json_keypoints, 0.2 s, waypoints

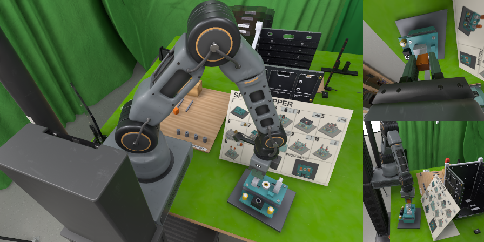R 187 -338 163, 0 0 -100, 97 -23 0, 27. Base. Camera -291 -300 851, 63 31 -71, 37 -93 -7
{"arm": {"points": [187.3, -337.6, 282.7, 163.7, -332.2, 162.8, 209.9, -343.0, 162.6]}, "base": [0.0, 0.0, 0.000]}

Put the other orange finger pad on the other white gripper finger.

{"arm": {"points": [192.2, -329.0, 307.7, 168.8, -323.0, 187.8, 214.6, -335.0, 187.6]}}
